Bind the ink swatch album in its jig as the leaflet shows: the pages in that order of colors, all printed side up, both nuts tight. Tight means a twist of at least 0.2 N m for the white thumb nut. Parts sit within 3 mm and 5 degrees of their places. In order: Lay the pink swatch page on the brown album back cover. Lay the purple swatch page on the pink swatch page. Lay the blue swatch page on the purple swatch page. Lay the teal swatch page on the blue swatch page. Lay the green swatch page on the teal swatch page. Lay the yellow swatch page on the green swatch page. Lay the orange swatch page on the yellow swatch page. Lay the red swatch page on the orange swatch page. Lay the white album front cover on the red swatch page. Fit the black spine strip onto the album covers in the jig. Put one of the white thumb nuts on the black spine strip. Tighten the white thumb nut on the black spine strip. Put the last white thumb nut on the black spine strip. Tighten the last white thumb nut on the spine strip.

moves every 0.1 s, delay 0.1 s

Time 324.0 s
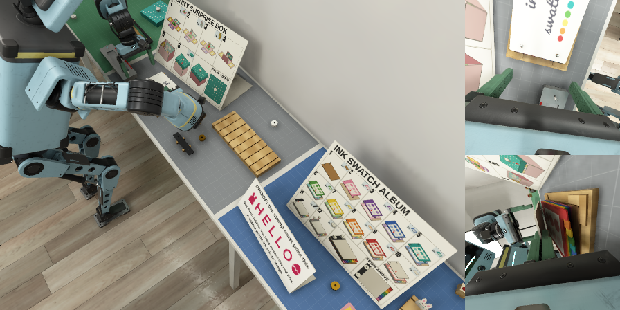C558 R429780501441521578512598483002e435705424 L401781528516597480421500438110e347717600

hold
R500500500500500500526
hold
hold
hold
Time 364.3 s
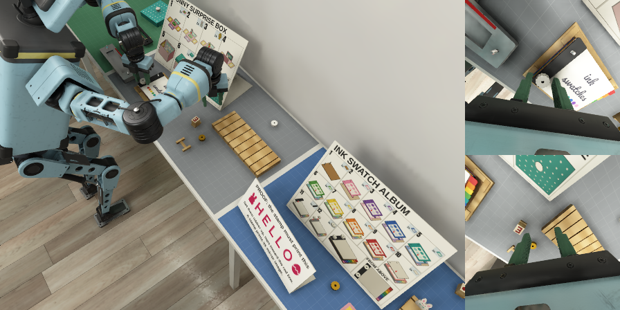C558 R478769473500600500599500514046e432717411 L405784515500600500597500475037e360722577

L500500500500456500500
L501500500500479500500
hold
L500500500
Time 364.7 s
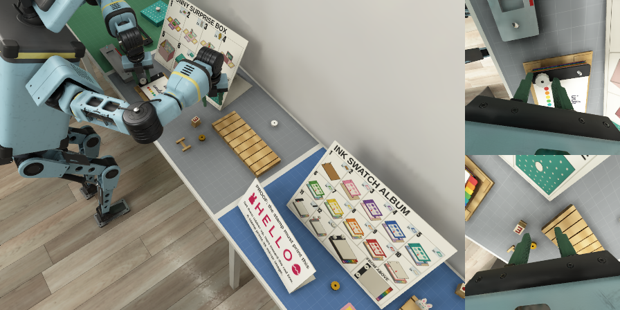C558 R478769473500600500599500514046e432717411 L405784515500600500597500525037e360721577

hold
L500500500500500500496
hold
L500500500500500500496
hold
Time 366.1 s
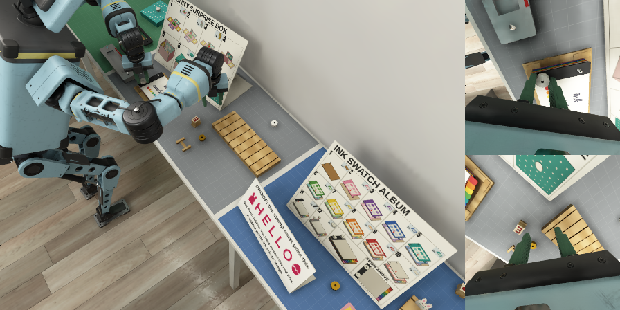C558 R478769473500600500599500514046e432717411 L405784515500600500599500512025e360721577

L500500500500555500500
L500500500500555500500
L500500500500556500500
L500500500500556500500
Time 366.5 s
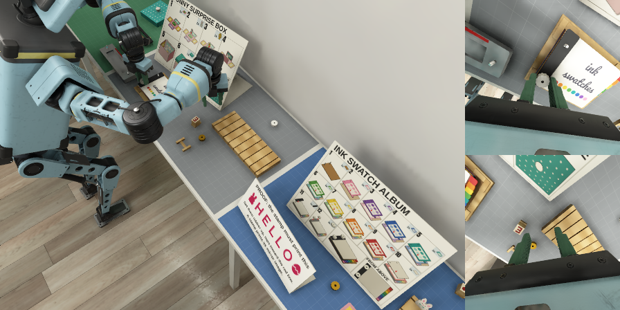C558 R478769473500600500599500514046e432717411 L405784515500600500577500436025e360723577

L500500500500556500500
L500500500500555500500
L500500500500556500500
L501500500500555500500
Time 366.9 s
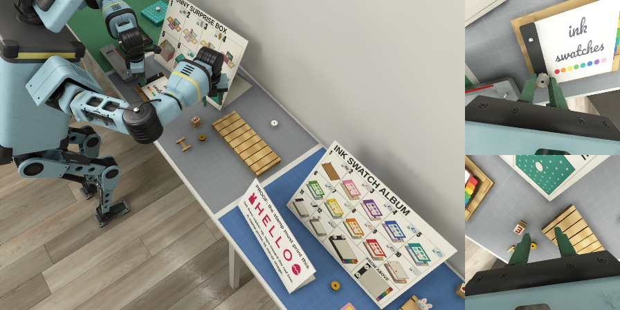C558 R478769473500600500599500514046e432717411 L405784515500600500505500400025e360725578

L501500500500555500500
L501500500500555500500
L501500500500556500500e500499499
L500500500500556500500
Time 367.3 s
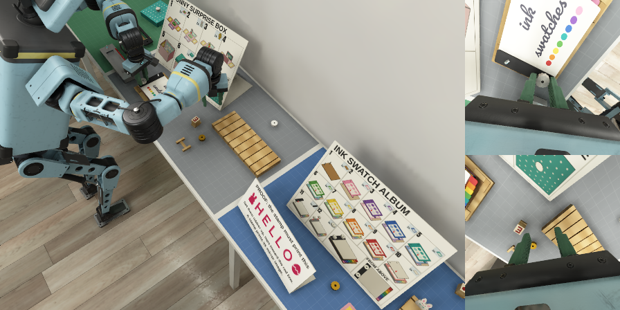C558 R478769473500600500599500514046e432717411 L405784515500600500431500428025e360727577

L500500500500556500500
L500500500500556500500
L500500500500556500500
L500500500500556500500
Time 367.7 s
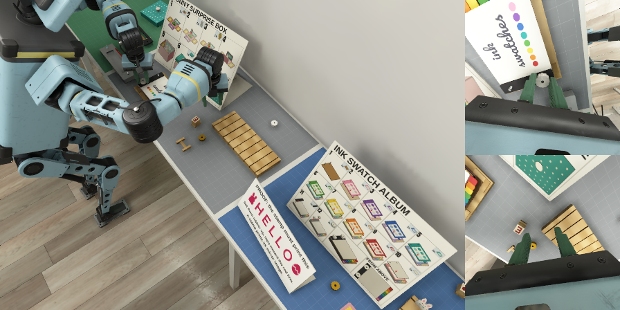C558 R478769473500600500599500514046e432716411 L405784515500600501400500502025e360727578

L500500500500555500500
L500500500500555500500
L500500500500555500500
L500500500500556500500
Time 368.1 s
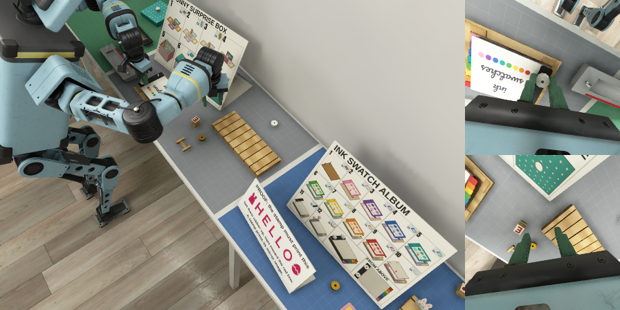C558 R478769473500600500599500514046e432716411 L405784515500600500433500575025e360728578

L500500500500556500500
L500500500500555500500
L500500500500555500500
L500500500500556500500
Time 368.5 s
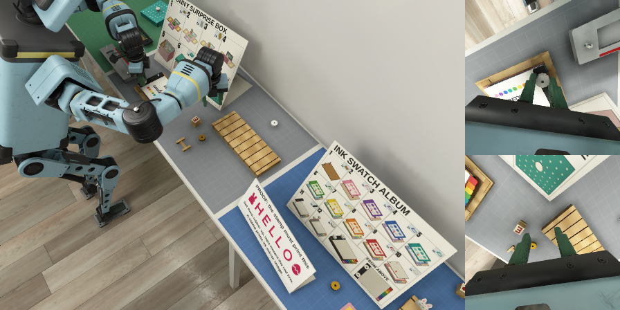C558 R478769473500600500599500514046e432716411 L405784515501600500509500600025e360729578

L500500500500556500500
L500500500500544500500
L500500500500522500500
hold
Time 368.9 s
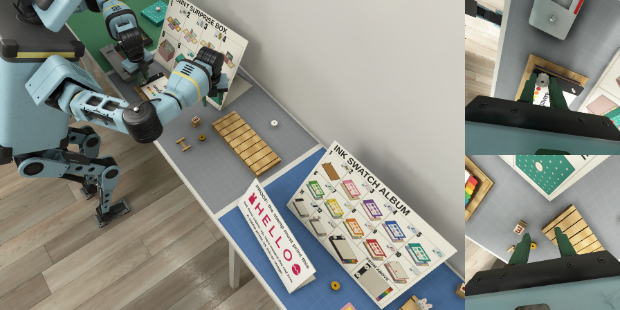C558 R478769473500600500599500514046e432716411 L405784515500600500571500571025e360729578

hold
L500500500500500500514
L500500500500500500512
hold
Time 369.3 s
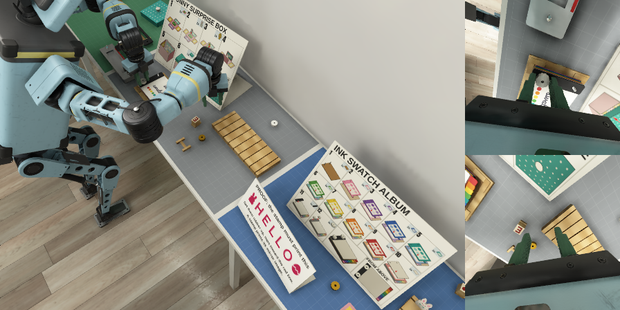C558 R478769473500600500599500514046e432716411 L405784515500600500572500569034e360729578

hold
L500500500500496500500
L500500500500477500500
L500500500500457500500
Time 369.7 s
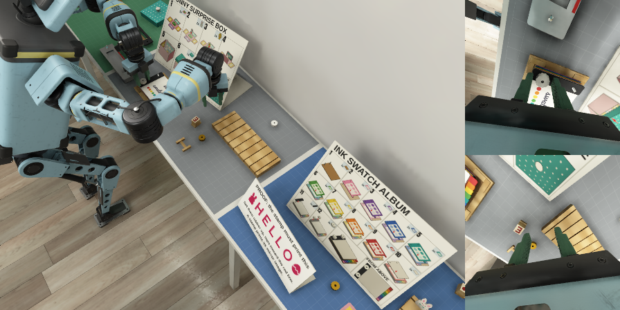C558 R478769473500600500599500514046e432716411 L405784515500600500568500574037e360729578

L500500500500446500500
L500500500500444500500
L500500500500444500500
L500500500500445500500
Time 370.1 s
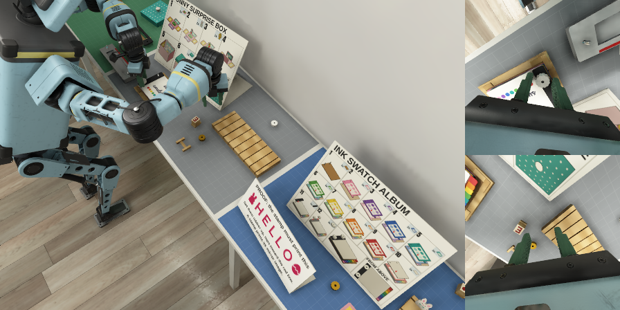C558 R478769473500600500599500514046e432716411 L405784515501600500496500600037e360729578

L500500500500444500500e500495500
L500500500500444500500
L499500500499445500500
L500499500499445500500
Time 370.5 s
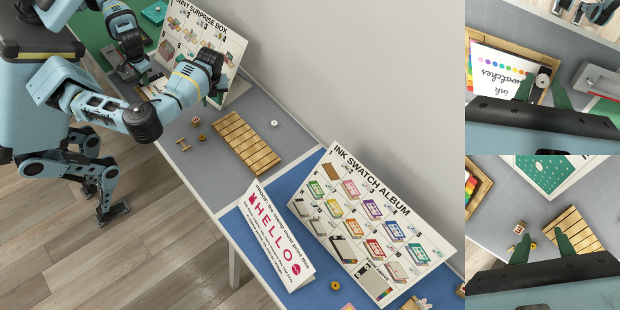C558 R478769473500600500599500514046e432717411 L405784515500600501424500565037e360728578

L500500500500444500500
L500500500500445500500
L500500499500445500500
L500500500500444500500
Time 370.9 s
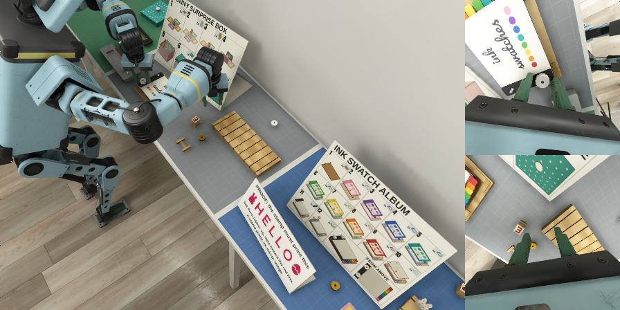C558 R478769473500600500599500514046e432717411 L405784515500600500401500489037e360727578

L500501500500444500500
L500501500500445500500
L500500500500444500500
L500500500500445500500
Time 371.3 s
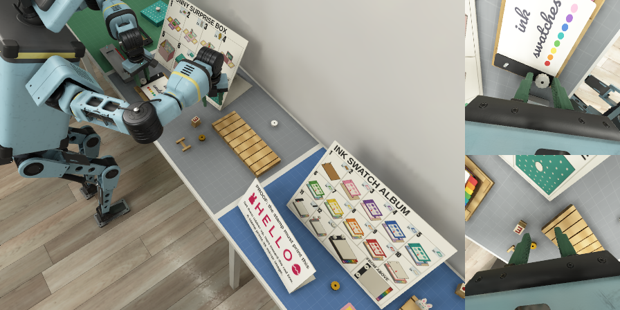C558 R478769473500600500599500514046e432717411 L405784515500600500441500419037e360726577

L500500500500445500500
L500500500500445500500
L500500500500444500500
L500500500500445500500e499493500
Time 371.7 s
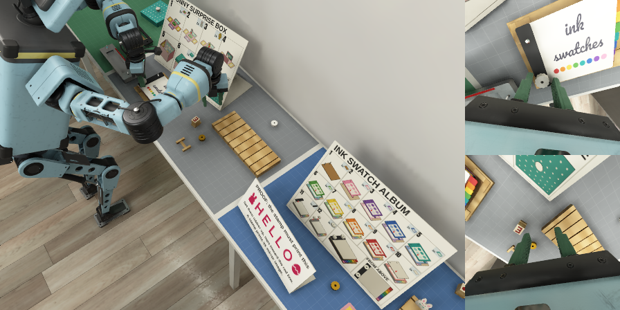C558 R478769473500600500599500514046e432717411 L405784515500600500519500402037e360725577

L500500500500445500500
L500500500500444500500
L500501500500444500500
L500500500500445500500
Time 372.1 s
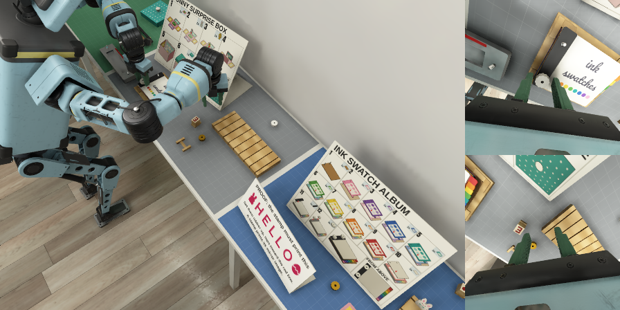C558 R478769473500600500599500514046e432716411 L405784515500600500585500447037e360723577

L500500500500444500500
L500500501500448500500
L500500500500467500500
hold
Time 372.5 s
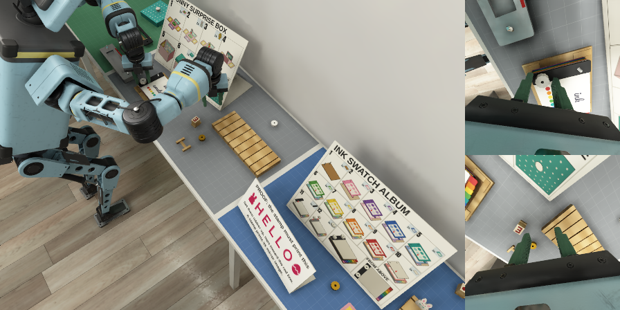C558 R478769473500600500599500514046e432716411 L405784515500600500598500520037e360721577

L500500500
hold
L500500500500500500496
hold
L500500500
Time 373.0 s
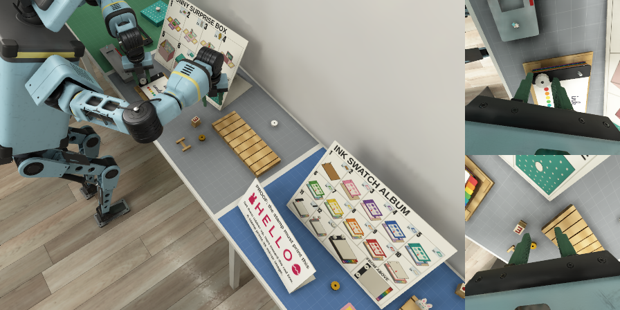C558 R478769473500600500599500514046e432716411 L405784515500600500597500525033e360721577

L500500500500500500496
hold
L500500500500500500496
hold
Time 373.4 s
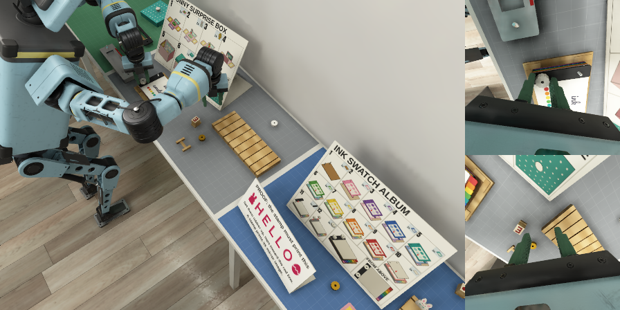C558 R478769473500600500599500514046e432716411 L405784515500600500597500525025e360721577

L500500500500500500496
hold
L500500500500500500496
L500500500500504500500
L500500500500523500500
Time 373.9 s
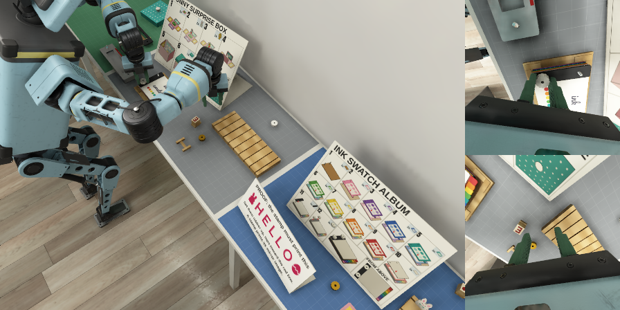C558 R478769473500600500599500514046e432716411 L405784515500600500597500525025e360721577

L500500500500543500500
L500500500500553500500
L500500500500555500500
L500500500500556500500
